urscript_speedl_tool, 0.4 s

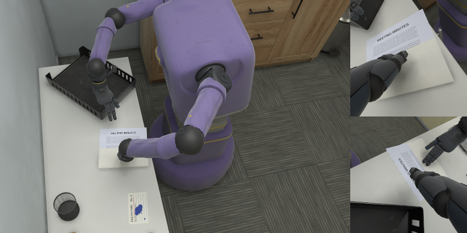R -198 1301 907, -13 94 31, 37 34 -87, 27, tips 51 88 63, 26 130 84, 7 130 84. L -71 1366 628, 19 91 -36, 43 -41 -80, 27, tips 51 -88 63, 26 -131 83, 7 -131 83. Camera 2125, 7 84 54, 100 -8 0

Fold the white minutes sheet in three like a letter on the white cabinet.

speedl(in_tool([0.000, 0.000, 0.000, 0.00, 0.00, 0.00]), a=5) # right
rq_move(174) # right
set_thumb([0.000, 0.000, 0.000]) # right
set_index([0.000, 0.000, 0.000]) # right
set_middle([0.000, 0.000, 0.000]) # right
speedl(in_tool([-0.084, -0.018, -0.010, 0.00, -0.57, 1.16]), a=5) # left
rq_move(191) # left
set_thumb([0.000, 0.000, 0.000]) # left
set_index([0.000, 0.003, 0.002]) # left
set_middle([0.000, 0.002, 0.001]) # left
